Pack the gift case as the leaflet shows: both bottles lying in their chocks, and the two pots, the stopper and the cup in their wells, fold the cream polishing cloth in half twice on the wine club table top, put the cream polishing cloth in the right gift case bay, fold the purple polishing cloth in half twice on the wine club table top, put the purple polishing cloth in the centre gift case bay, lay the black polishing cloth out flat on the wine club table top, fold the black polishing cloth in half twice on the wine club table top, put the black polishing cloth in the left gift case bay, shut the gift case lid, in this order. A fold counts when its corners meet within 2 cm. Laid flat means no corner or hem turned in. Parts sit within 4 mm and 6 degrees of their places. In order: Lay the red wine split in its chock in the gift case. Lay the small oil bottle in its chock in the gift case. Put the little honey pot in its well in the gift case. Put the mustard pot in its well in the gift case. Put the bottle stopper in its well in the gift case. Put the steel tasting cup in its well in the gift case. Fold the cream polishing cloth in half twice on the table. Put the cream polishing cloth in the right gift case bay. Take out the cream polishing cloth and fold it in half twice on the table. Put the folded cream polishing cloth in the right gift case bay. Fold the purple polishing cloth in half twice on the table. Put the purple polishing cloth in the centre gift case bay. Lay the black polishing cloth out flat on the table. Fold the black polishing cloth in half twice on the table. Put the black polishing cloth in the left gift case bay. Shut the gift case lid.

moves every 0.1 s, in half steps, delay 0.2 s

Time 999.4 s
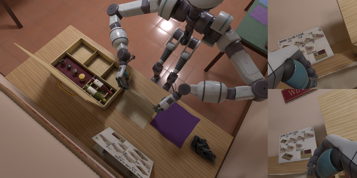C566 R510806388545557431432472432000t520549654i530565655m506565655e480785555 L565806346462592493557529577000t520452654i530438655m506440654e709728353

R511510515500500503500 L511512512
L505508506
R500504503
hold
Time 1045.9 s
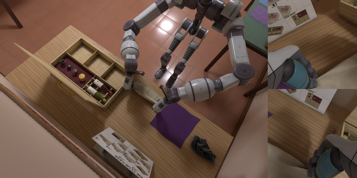C566 R520826397529594520446533422000t521545654i530561654m506560654e516793519 L571826359509593534560467573000t521454655i530437655m505440654e689728380

R504454505487502509500 L506454508487498509500
R500452503490502507500 L503452500491498509500
R498452501492502506500 L500454497493498507500e521476502
R500452497492500506500 L498456497492500506500
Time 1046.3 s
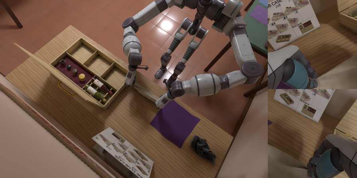C566 R521817399521597508443519420000t521545654i530561654m506560654e513792525 L572817361501597524561480577000t521454655i530437655m505440654e697722380

R499454496492500506500 L498454497492500506500
R496454495492502506500 L498454494492498506500
R494458495492502506500 L498456494492498506500
R493466490495500506500 L493464490494498505500
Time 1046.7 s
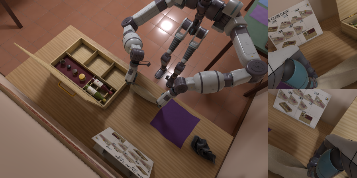C566 R521807398517599502442512420000t521545654i530561654m506560654e512791526 L571807360496598518561488578000t521454655i530437655m505440654e701718381

R487474485 L488472487495500504500
R482484478 L483484480498500501500e486488501
R479490474 L481490474
R478494469 L479494471502500499500
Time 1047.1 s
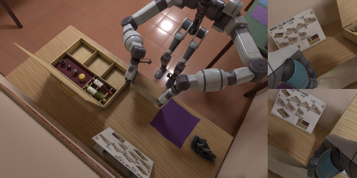C566 R519799396513599498441506420000t521545654i530561654m506560654e511788524 L570800358492599513561494579000t521454655i530437655m505440654e702716381

R481498470e500486476 L480500472
R485496476500500500500 L484498477
R491498484 L488498487
R494496492
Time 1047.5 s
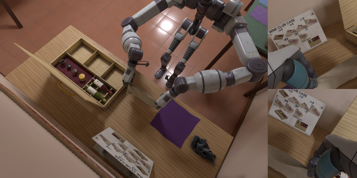C566 R514798390514599498441507420000t521545654i530561654m506560654e511785519 L566798352493599514561493579000t521454655i530437655m505440654e698715381

L499498498
hold
hold
R502500499
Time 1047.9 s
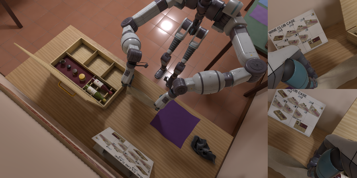C566 R513798388514599499441507420000t521545654i530561654m506560654e511784517 L564798351493599514561493579000t521454655i530437655m505440654e696715381

hold
hold
hold
hold
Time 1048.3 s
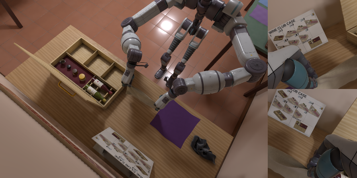C566 R513798388514599498441507420000t521545654i530561654m506560654e511784517 L564798350493599514561493579000t521454655i530437655m505440654e696716381

hold
hold
hold
hold
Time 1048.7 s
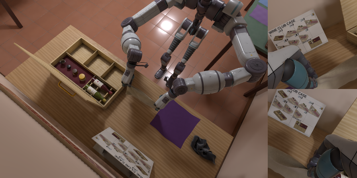C566 R513797388514599498441507420000t521545654i530561654m506560654e511784517 L564798350493599514561493579000t521454655i530437655m505440654e696716381

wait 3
R494502495 L495502494
R489506488498500501500 L491504487498500501500
R484508482496502501500 L483506480497500502500e483500500
R482510478496502501500 L481506477
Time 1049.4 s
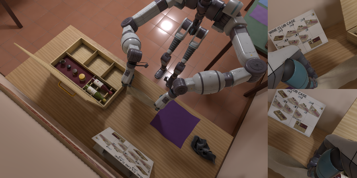C566 R513798388514599498441507420000t521545654i530561654m506560654e511784517 L564798350493599514561493579000t521454655i530437655m505440654e696716381

R481508477497500502500 L480506475495500504500
R481510477495500504500 L481510474
R484510477495502504500 L482510476495498504500
R485512479495502504500 L482510478495498504500
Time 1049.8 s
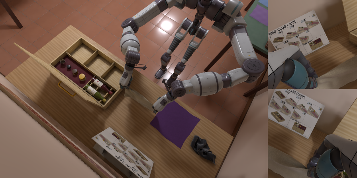C566 R509799383513599496440505420000t521545654i530561654m506560654e512784515 L560799346491599512561496579000t521454655i530437655m505440654e692716381

R489514485495500504500 L486514488495500504500
R494516492495500504500 L491514491495500504500
R501518502495500504500 L500516500495498504500
R506516508495500504500 L505518506495498504500e506502498
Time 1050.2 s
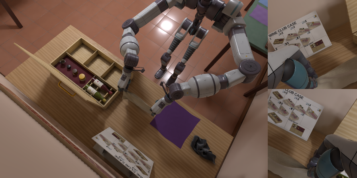C566 R506802379511599493440501420000t521545654i530561654m506560654e513784514 L557802341489599509560499580000t521454655i530437655m505440654e689719381

R511518515495502504500e495516524 L511520512495500504500
R513516518495502504500e497516527 L514516517495500504500
R514510519494500505500e499512530 L515510521494498505500
R518516524495500504500e499520530 L519514526495498504500
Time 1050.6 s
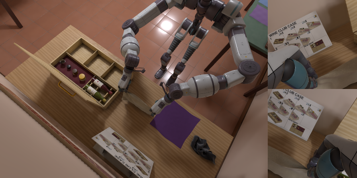C566 R507806380508599490440497420000t521545654i530561654m506560654e513788517 L557806342487599506560503580000t521454655i530437655m505440654e690720380

R519516526495502504500e498520531 L519514526495500504500
R519514526495502504500 L518512524495500504500
R519512526494500505500 L519512523494500505500
R520514525494500505500 L522514524494498505500
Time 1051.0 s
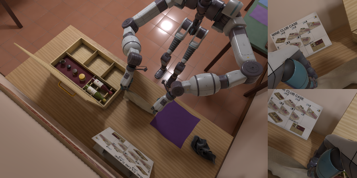C566 R510808385505599486439492421000t521545654i530561654m506560654e513791523 L561808346484599502559508580000t521454655i530437655m505440654e695722380

R519516526494500505500 L520516525494498505500
R519516526494502505500 L518516524494498505500
R520518528492502506500 L519522526492498506500
R521520526490502507500 L519524526490500507500
